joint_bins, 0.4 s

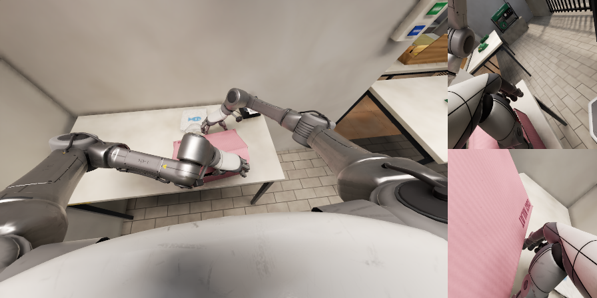R joints 50 27 -55 58 -87 60 110, 626 -29 66, 0 0 -100, -2 100 0, 101, tips 9 -10 133, 24 102 137, 6 112 135, -12 113 132. L joints 53 34 -87 138 35 -62 22, 337 -59 161, 7 1 -100, 5 100 2, 104, tips 9 10 133, 25 -111 135, 7 -112 136, -11 -113 131. Torso joints 840. Base. Camera 123 -9 723, 51 -7 -86, -13 -99 0

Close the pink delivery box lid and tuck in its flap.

128 128 128 128 128 128 128 248 128 128 128 127 127 129 128 128 128 128 128 128 125 127 126 125 125 130 126 254 128 130 126 128 128 128 128 128 128 128 128 128 128 128 128 128
